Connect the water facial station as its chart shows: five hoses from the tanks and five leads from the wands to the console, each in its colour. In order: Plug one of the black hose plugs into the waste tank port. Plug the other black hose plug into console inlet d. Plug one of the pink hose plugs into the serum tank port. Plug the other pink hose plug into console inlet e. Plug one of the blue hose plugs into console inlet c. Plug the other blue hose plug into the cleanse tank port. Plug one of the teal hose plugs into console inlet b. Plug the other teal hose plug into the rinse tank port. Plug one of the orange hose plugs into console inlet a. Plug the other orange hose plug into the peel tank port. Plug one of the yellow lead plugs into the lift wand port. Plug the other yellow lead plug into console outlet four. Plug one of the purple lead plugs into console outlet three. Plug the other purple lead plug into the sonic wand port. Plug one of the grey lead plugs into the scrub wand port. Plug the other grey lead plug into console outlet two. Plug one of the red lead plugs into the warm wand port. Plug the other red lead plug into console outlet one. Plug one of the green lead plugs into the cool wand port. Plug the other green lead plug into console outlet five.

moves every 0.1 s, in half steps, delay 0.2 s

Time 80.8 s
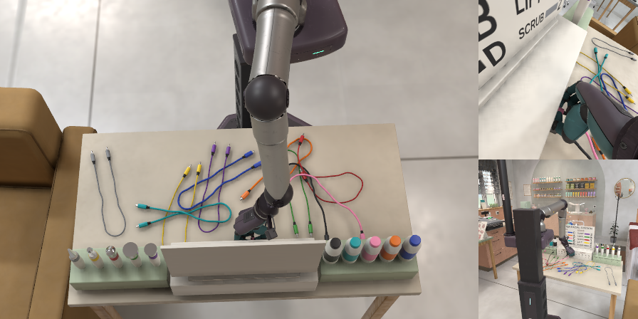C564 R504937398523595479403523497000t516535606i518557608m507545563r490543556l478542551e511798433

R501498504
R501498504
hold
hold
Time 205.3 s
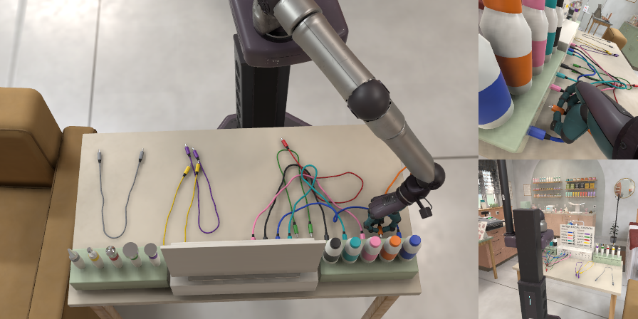C564 R595938406501593463400500498002t518534606i519557608m506545563r490544556l477542551e571823448

hold
hold
hold
hold
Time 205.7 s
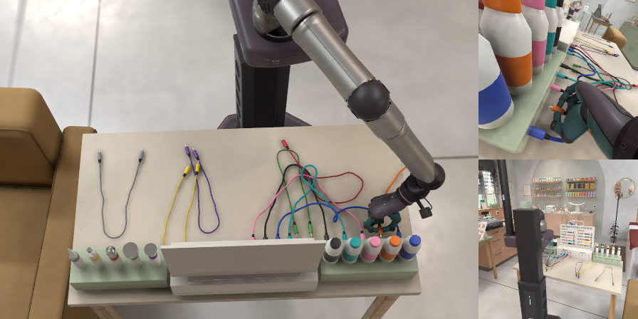C564 R595938406501593463400500498002t518534606i519557608m506545563r490544556l477542551e571823448

R498496493504498499500
R498496487511496500500
R499496485
R498498487
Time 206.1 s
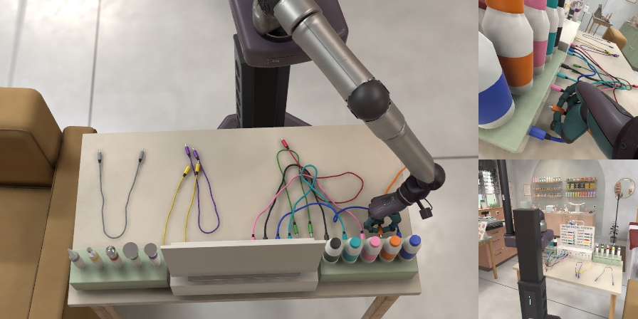C564 R595938405501593464400500498002t518534606i519557608m506545563r490544556l477542551e571823448

R500498489503500499500
R499498491
R499498491
R498498493
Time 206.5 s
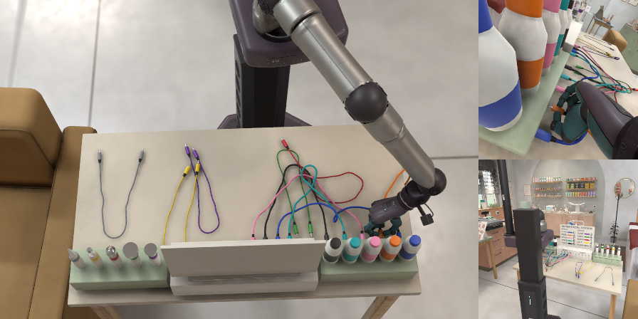C564 R596938403502595468400501497002t518534606i519557608m506545563r490544556l477542551e570824447

Rt501509496i502490494l501500500
R498498495t501511494i502488492
Rt501513493i502486491
Rt502515492i501484489
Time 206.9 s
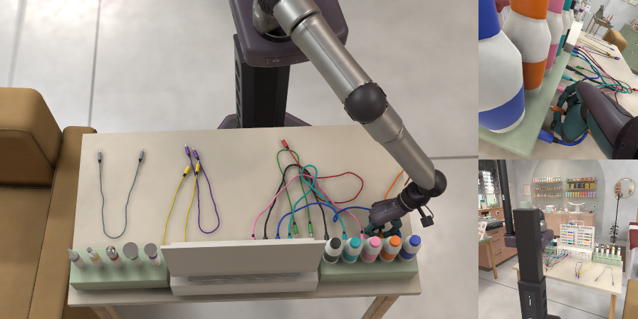C564 R595938402502595468400501497002t518535606i520557608m506545563r490544556l478542551e569824447

Rt503517490i502482487
Rt504519489i504481486
Ri504481486
hold
